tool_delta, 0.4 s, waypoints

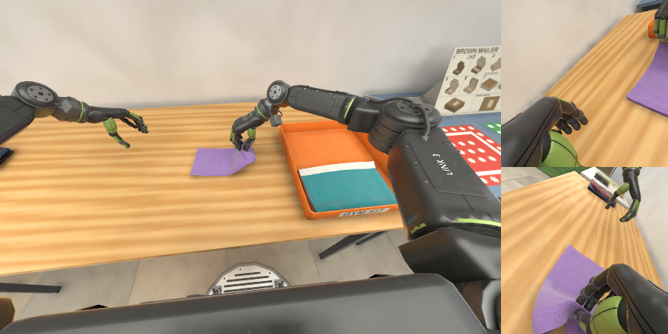R -27 442 438, -6 100 -8, -100 -5 1, 2, tips 17 41 122, 21 59 125, 4 59 125, -12 54 121, -27 56 109. L -400 394 440, 23 97 -6, -44 5 -90, 62, tips 15 -9 125, 21 -85 126, 4 -85 125, -13 -86 122, -27 -84 110. Base. Head -5 52. Camera 527, 0 79 61, 100 0 0

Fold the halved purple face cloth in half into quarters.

R501516484501501500498t501513495i499491497m500495498r500500500l500500500 L500500500t500500500i500500500m500500500r500500500l499496498 B500500500
